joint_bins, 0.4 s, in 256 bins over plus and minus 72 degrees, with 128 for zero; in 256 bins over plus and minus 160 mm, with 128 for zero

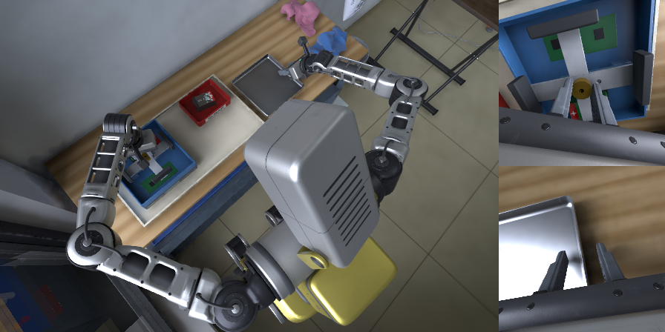R joints 68 72 -86 85 -105 33 15, 556 -443 830, 64 6 -77, 9 -100 0, 44. L joints 96 34 -101 76 -83 83 -160, 534 196 908, 0 -1 -100, 36 93 -1, 27. Torso joints 371. Base. Camera 112 178 1746, 22 -25 -94, -63 -78 6

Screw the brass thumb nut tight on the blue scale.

128 128 128 128 128 128 128 18 128 127 128 128 128 128 128 94 128 128 128 128
